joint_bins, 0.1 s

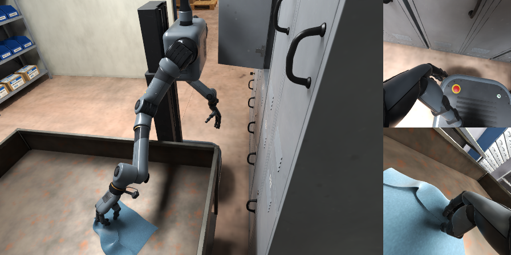R joints -37 15 57 75 0 -56 75, -152 -738 613, -4 -4 -100, -68 -73 6, 15, tips 17 32 123, 25 63 124, 6 63 124, -13 40 67. L joints -42 16 -21 98 23 -44 45, 153 178 442, -32 -65 -69, -65 -38 66, 96, tips 17 13 122, 29 -106 123, 6 -107 125, -18 -107 121. Torso joints 561. Camera 328 -1198 1501, -18 77 -62, 98 19 -6

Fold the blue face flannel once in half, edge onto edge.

128 129 128 127 129 128 127 82 128 126 127 128 128 128 128 128 128 128 128 128 128 128 128 128 128 128 128 255 128 128 128 128 128 128 128 128 128 128 128 128 128
